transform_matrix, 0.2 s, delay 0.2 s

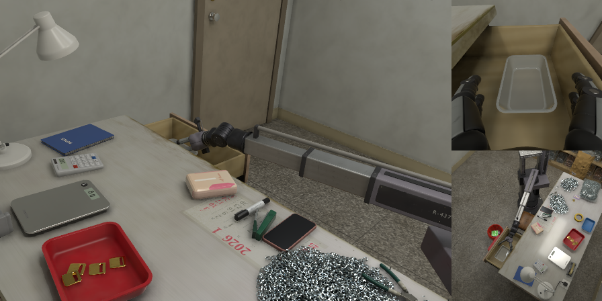R 948 -599 697, 62 -60 -50, -70 -71 0, 126, tips 18 -82 142, 18 81 143, -18 83 142, -18 -85 141. Camera 823 865 1427, -3 -89 -45, -100 -1 7
matrix: 0.358 -0.700 0.618 0.948 -0.355 -0.714 -0.604 -0.599 0.864 -0.003 -0.504 0.697; gripper: 0.126; thumb: 0.018 -0.082 0.142; index: 0.018 0.081 0.143; middle: -0.018 0.083 0.142; ring: -0.018 -0.085 0.141

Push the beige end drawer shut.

matrix: 0.155 -0.700 0.697 0.949 -0.147 -0.714 -0.685 -0.640 0.977 0.003 -0.213 0.768; thumb: 0.018 -0.083 0.142; index: 0.018 0.082 0.142; middle: -0.018 0.084 0.142; ring: -0.018 -0.083 0.142
